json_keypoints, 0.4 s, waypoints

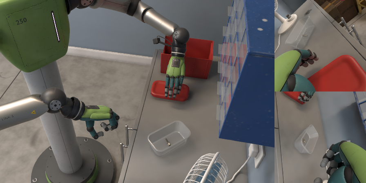R 519 -19 1009, 43 3 -90, 15 98 10, 12, tips 17 28 107, 18 66 108, 6 44 74, -10 40 66, -21 39 59. L 409 401 869, 3 -5 -100, -58 81 -6, 96, tips 16 18 120, 21 -112 121, 4 -112 122, -13 -113 119, -27 -107 100. Camera 998 -317 1781, -52 46 -72, 67 75 0
{"right": {"points": [467.2, -22.3, 1116.9, 516.2, -34.8, 1007.0, 521.1, -3.6, 1010.2], "thumb": [17.3, 28.0, 106.8], "index": [17.7, 66.0, 107.6], "middle": [6.3, 43.6, 73.9], "ring": [-10.2, 40.1, 66.1], "little": [-21.1, 39.0, 59.4]}, "left": {"points": [404.9, 406.8, 989.2, 375.2, 448.2, 866.1, 442.7, 354.1, 872.8], "thumb": [15.7, 17.6, 119.7], "index": [21.1, -111.7, 120.6], "middle": [4.1, -112.2, 122.1], "ring": [-12.8, -112.7, 118.5], "little": [-27.1, -107.2, 100.2]}}

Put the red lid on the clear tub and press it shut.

{"right": {"points": [467.2, -22.3, 1116.9, 516.2, -35.0, 1007.0, 521.1, -3.5, 1010.2], "thumb": [17.3, 28.1, 106.7], "index": [17.7, 65.9, 107.5], "middle": [6.3, 43.7, 74.0], "ring": [-10.3, 40.0, 66.1], "little": [-21.3, 39.8, 58.5]}, "left": {"points": [403.3, 408.7, 961.2, 374.2, 449.4, 837.7, 441.7, 355.4, 845.3], "thumb": [15.9, 18.2, 120.0], "middle": [4.0, -112.4, 122.0], "ring": [-12.7, -112.7, 118.5], "little": [-28.1, -111.3, 97.1]}}
